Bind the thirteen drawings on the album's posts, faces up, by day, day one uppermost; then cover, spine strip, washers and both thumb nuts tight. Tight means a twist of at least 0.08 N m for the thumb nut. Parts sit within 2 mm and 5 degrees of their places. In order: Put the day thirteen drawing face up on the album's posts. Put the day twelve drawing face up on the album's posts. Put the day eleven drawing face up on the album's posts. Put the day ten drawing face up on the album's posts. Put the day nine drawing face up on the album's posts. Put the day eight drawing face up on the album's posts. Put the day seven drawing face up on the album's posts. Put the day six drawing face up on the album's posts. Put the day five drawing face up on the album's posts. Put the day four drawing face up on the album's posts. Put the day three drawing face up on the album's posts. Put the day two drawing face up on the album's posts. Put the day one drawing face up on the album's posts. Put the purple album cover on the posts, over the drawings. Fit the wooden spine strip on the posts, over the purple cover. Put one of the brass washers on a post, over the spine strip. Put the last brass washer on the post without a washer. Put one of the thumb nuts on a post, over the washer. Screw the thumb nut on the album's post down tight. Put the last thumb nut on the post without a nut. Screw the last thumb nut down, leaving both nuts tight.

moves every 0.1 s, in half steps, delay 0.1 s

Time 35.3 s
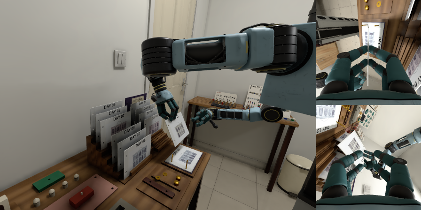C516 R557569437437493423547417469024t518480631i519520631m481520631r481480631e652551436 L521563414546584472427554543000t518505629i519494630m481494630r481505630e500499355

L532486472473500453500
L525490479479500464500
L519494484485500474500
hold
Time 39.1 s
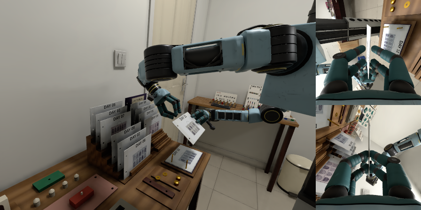C516 R550568427436492423546416470000t518496630i519507630m481507631r481496631e649552433 L523556411566564460445577532015t518516630i519484630m481484631r481515631e502501359

R506540506489502465500 L507486491538500564500r500501500
R506546506488504460500 L508488490540500567500t500496501i500504501m500504501r500496501
R504548507487504459500 L510488489542500568500m500504500
R504550507487504459500 L511488491543500570500t500496500m500504500r500496500
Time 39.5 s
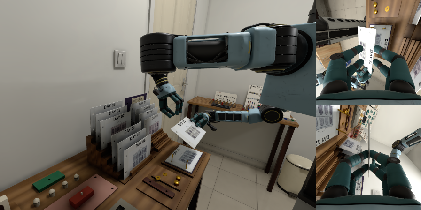C516 R550574428435499424531408475000t518496630i519507630m481507631r481496631e650552434 L522554410541587474425549544021t518518631i519481631m481481631r481518631e500496348

R505550509487502459500 L511490491542500568500t500497499i500504499m500505499r500495499
R504550511488502460500 L511492491541502566500t500499500i500502500m500502500r500499500
R505548509489502462500 L509492492536502558500
R506542506491502468500 L510492494531500549500
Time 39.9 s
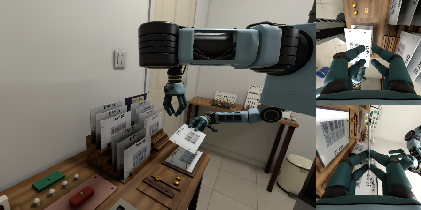C516 R551582429435508425510402481000t518496630i519507630m481507631r481496631e649551435 L523554409506600495414507550012t518514631i519486631m481486631r481513631e500492338

R505530504493502476500 L507494496520500534500
R505520504494502482500 L506496499513500522500
hold
hold
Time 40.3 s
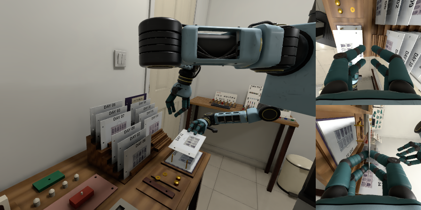C516 R551588430436514425495401486000t518496630i519507630m481507631r481496631e648550437 L523553408483598508415481550012t518514631i519486631m481486631r481514631e500492334

L503498498501500502500
hold
hold
Rt500528480i500459463
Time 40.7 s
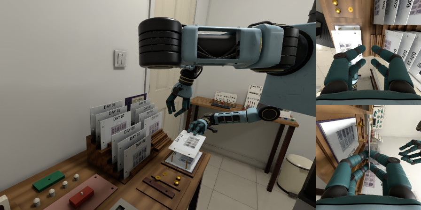C516 R551589431436515425493401486000t518496630i519507630m481507631r481496631e648550437 L523553408481598510416479550012t518514631i519486631m481486631r481514631e500492334

L503500501
R501500497 L496500505501500502500
R499504494 L487500513e498492508
R495508487 L468500528503500505500
R493514483 L448498542504500507500
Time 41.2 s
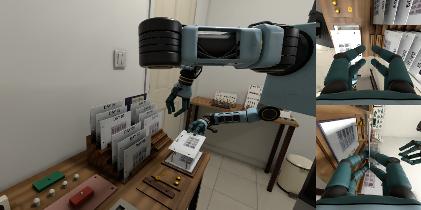C516 R551589430436515425493401486000t518496630i519507630m481507631r481496631e647550437 L522553409481598510416478550012t518514631i519486631m481486631r481514631e500492334

R492514482500498500500 L429496556506500510500
R494514485 L414496567507500512500
R497514490 L405498575507500512500
R500516493 L401500580508500514500
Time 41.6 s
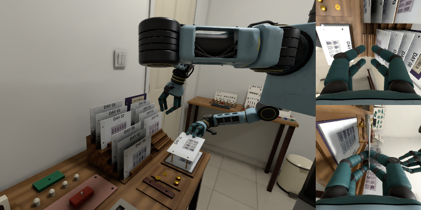C516 R549591428436515425493401486000t518496630i519507630m481507631r481496631e645550436 L512553417477597512417474549012t518514631i519486631m481486631r481514631e500492338

R500516500 L397500582508500514500
R499514503 L399500581509500516500
R504512500 L408498573508500514500
R511512496 L421496563509500511500e501498546
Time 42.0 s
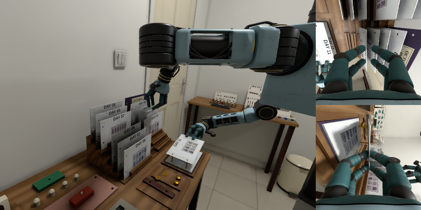C516 R549594428436515424493401486000t518496630i519507630m481507631r481496631e642549436 L496553429471595515419467548012t518514631i519486631m481486631r481514631e499492346

R511514496 L442496548508500509500
R506516499 L461496532
R502516499t500527481 L479498519
R502516499 L490498511502500503500
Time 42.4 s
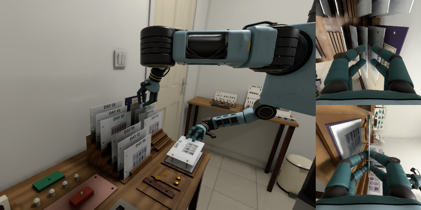C516 R550596427436515424493401487000t518496630i519507630m481507631r481496631e641548436 L485553438467593518420462547012t518514631i519486631m481486631r481514631e499492351

L498498504
hold
R502500499
hold
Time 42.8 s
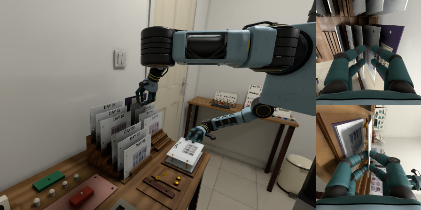C516 R549599427436515424493401487000t518496630i519507630m481507631r481496631e639547436 L483553439466592519421461547012t518514631i519486631m481486631r481514631e499492352

hold
hold
R502500499504500495500t500521487i500466474m500465474r500535472 L504504500
R502500499511500491500t500508496i500487493m500486493r500514493 L506512499
R501504497518500483500t500499500i500501500m500501500r500499500 L508522498
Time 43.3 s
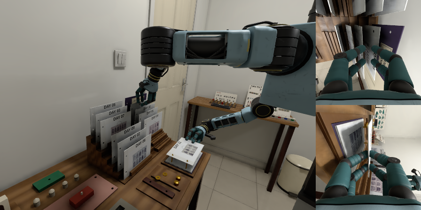C516 R549599427436515424493401486000t518496630i519507630m481507631r481496631e639547436 L483553439466592519421461547012t518514631i519486631m481486631r481514631e499492352

R500506496525502476500t500497500i500503500m500503500r500497500 L511532496
R499510494529502471500t500496500i500505500m500505500r500496500 L512538493
R498510492531502470500t500493500i500507500m500507500r500492499 L512538493
R496512493527502475500t500492500i500507500r500492499 L508528493
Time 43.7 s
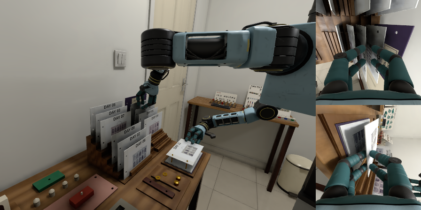C516 R549600427439531427481405475002t518492630i519510630m481510631r481492632e644549436 L484558439466592519421461547012t518514631i519486631m481486631r481514631e500494353

R498512497521502481500t500495500i500502500m500503500r500495499e511500514 Lt500494500i500506500m500505500r500494500
R506510506i500500501
R516506516506500494500i500499500m500498499r500502499 Lt500494500
R525502527t500506498i500491497m500489496r500512496 L503498501498500497500t500496500i500506500m500505500r500494500
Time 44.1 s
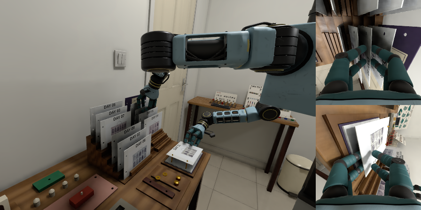C516 R548603427443547433470412464014t518485630i519515630m481515631r481485631e647550438 L485561438466592519421461547005t518510632i519490631m481489631r481511631e500495352

R528496532t500512495i500482491m500480491r500520491 L503494501495500491500t500500499m500505500r500499499
R527488530499500505500t500514494i500479489m500478489r500522489 L498484501489500481500t500500499i500501499m500505500
R522480526499498514500t500509497i500487494m500487494r500513494 L493470504482500469500t500491496i500511494m500509495r500488494
R517466518498496524500t500492504i500511506m500509504r500491504 L491450505477500460500t500478489i500528482m500525484r500470482
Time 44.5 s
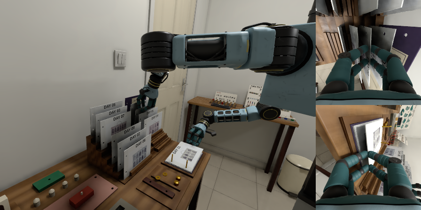C516 R552603431443548433470412463000t518494627i519503626m481505627r481495627e650549440 L485561438469594517419465548001t518510631i519493632m481493631r481510632e500495353

R514454512498494536500r500491504 L491432505475500457500t500469480i500540467m500538468r500458466
R512438512497492546500 L498410504479500464500t500469478i500542462m500540463r500458462
R514428512497490553500t500492501i500510502m500509501r500490501 L502396499485500474500m500540463r500459463
R515422510496490556500t500493500i500508500m500508500r500492500 L506388499t500471479
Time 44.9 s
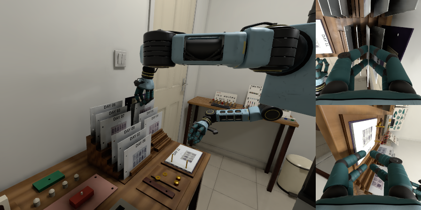C516 R554596434438538431485408464009t518487631i519512631m481512631r481488631e653550440 L483553439490599505414489550000t518505630i519494631m481494630r481505630e501492360

R514418508495490559500 L507394500496500493500
R511418507496490560500 L511410498497500495500i500542461
R511418507496490560500 L515432494496500493500
R511422507496490556500 L527464482491500484500
